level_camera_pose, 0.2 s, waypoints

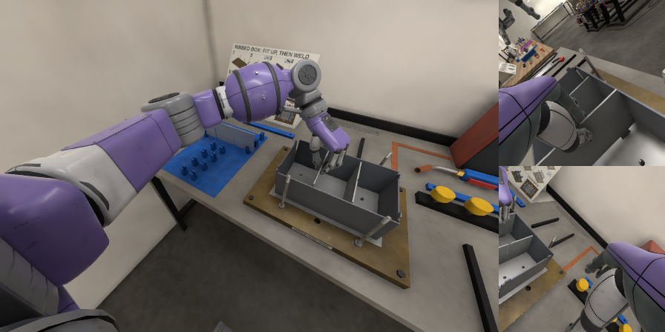R 415 182 119, 0 100 0, 24 0 97, 72, tips 15 -12 123, 16 105 124, 6 44 74, -10 40 66. L 191 324 314, 7 100 -6, -68 9 73, 0, tips 17 -42 123, 21 -54 125, 5 -50 125, -12 -47 121. Base. Camera 433, 0 71 70, 100 0 0
R604545280500600500524500597072t500500500i500500500m500500500r500500500 L548581329507600494432509573000t500500500i500500500m500500500r500500500 B500500500

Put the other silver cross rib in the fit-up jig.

R604545280500600500524500597071t500501500 L547584329506600494432509573000t504467482i498520490m500509495r500503498
